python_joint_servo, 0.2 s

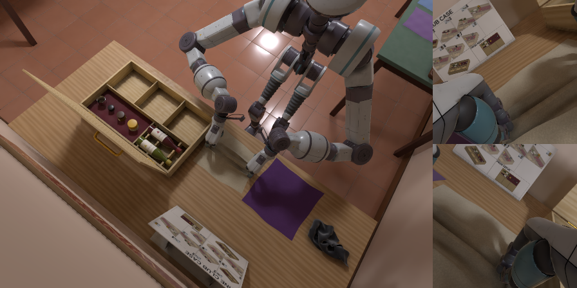R joints 59 43 -56 122 23 -81 57, 629 -110 842, 1 0 -100, 100 9 1, 0, tips 19 53 152, 30 60 154, 5 54 151. L joints 49 39 -44 123 19 -85 51, 624 127 845, 1 0 -100, -100 4 -1, 0, tips 17 -51 152, 30 -57 153, 7 -63 155. Torso joints 480. Base. Camera 1156 166 2197, -36 -18 -91, -59 80 8
right.servo_j([1.024, 0.759, -0.980, 2.129, 0.401, -1.407, 0.999])
right.gripper.move(0.000)
right.move_thumb(0.019, 0.053, 0.152)
right.move_index(0.030, 0.060, 0.154)
right.move_middle(0.005, 0.054, 0.151)
left.servo_j([0.848, 0.684, -0.760, 2.151, 0.329, -1.484, 0.883])
left.gripper.move(0.000)
left.move_thumb(0.017, -0.051, 0.152)
left.move_index(0.030, -0.057, 0.153)
left.move_middle(0.007, -0.063, 0.155)
torso.move(0.480)
base.move(0.000, 0.000, 0.000)

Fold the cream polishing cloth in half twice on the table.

right.servo_j([1.034, 0.760, -0.971, 2.143, 0.415, -1.427, 0.997])
right.move_thumb(0.026, 0.086, 0.136)
right.move_index(0.028, 0.036, 0.142)
right.move_middle(0.007, 0.049, 0.148)
left.servo_j([0.858, 0.686, -0.750, 2.165, 0.345, -1.505, 0.880])
left.move_thumb(0.026, -0.084, 0.136)
left.move_index(0.028, -0.037, 0.142)
left.move_middle(0.007, -0.051, 0.148)
